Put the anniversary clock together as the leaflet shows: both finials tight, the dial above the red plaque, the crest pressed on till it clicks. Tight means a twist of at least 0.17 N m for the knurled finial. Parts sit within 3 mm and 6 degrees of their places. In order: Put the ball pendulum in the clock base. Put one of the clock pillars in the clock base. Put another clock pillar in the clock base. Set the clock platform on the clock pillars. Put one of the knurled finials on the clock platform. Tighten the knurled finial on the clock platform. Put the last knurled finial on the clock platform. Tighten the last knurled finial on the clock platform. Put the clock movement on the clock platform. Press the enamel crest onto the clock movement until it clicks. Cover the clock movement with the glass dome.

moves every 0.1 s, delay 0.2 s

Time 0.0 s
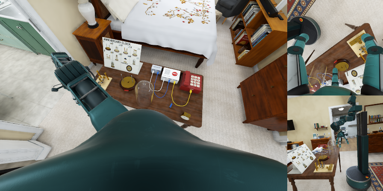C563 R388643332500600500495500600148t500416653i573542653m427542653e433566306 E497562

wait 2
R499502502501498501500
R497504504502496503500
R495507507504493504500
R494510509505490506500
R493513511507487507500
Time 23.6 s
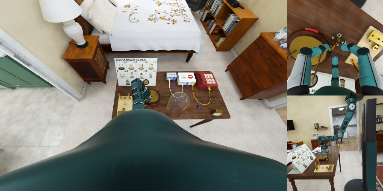C563 R496702345494599491400495508039t500473652i524514652m476514652e489633287 E497562

hold
R499509501500498500500
R499517503501497500500
R500522503
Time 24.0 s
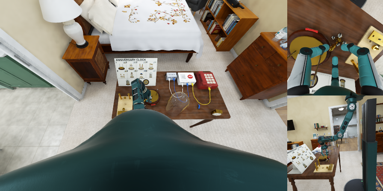C563 R496703345494599491400495507039t500473652i524514652m476514652e489634287 E497562

R500521503500499500500
R501517501
R501510500
R501505500
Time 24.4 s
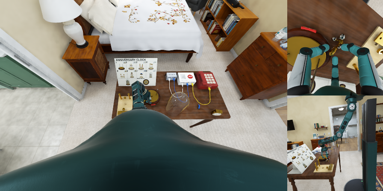C563 R496711346495599491400495505039t500473652i524514652m476514652e489632290 E497562

hold
hold
hold
R500501499t500506500i495497500m504498500
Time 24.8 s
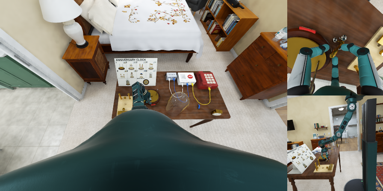C563 R496713346495599491400495505039t500473652i524514652m476514652e489631291 E497562

Rt500511500i491495500m509495500
Rt500512500i490494500m510494500
R500500500t500511500i490494500m510494500
Rt500505500i495497500m504498500
Ri495497500m504497500
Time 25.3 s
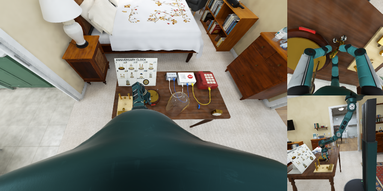C563 R496713346495599491400495505022t500482653i517510653m483510652e489631291 E497562

Rt500504498i495497498m504498498
Rt500509495i489494493m510494494
Rt500514493i484491490m516491490
Ri484491490m516491490
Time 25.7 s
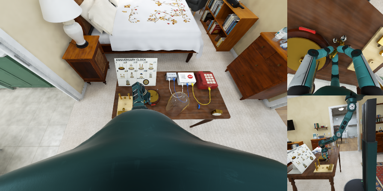C563 R496713346495599491400495505013t500486653i513508653m487508653e489631291 E497562

hold
hold
R499491498t500511495i486492492m513492492
R498482497t500511494i486492491m514492492
